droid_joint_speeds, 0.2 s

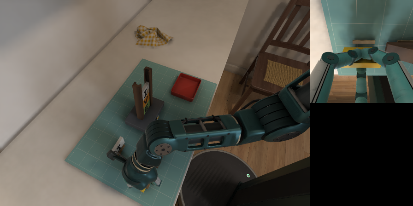R joints -50 10 82 21 -59 147, 314 334 61, -4 -2 -100, -21 -98 3, 4, tips 0 -6 151, 5 3 151, -17 10 152. Torso joints 798. Camera 216 394 664, 37 -41 -83, -74 -67 1

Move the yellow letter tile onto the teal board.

[0.00, 0.00, -0.02, 0.01, 0.01, -0.01, 0.80, 0.000, 0.000, 0.000, 0.000, 0.000, 0.000, 0.000, 0.000, 0.000, 0.000]
